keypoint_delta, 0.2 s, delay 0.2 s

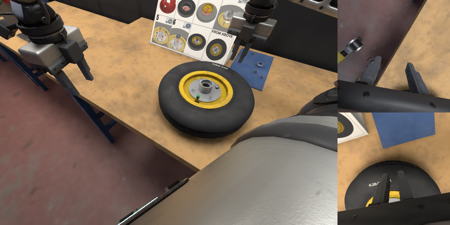R 238 281 441, 0 100 0, 82 0 -58, 17. L -234 256 283, 0 100 0, 30 0 95, 50. Base. Head -32 54. Camera 408, 0 81 59, 100 0 0

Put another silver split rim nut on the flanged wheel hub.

R580519579495501481508500518 L500500500 B500500500
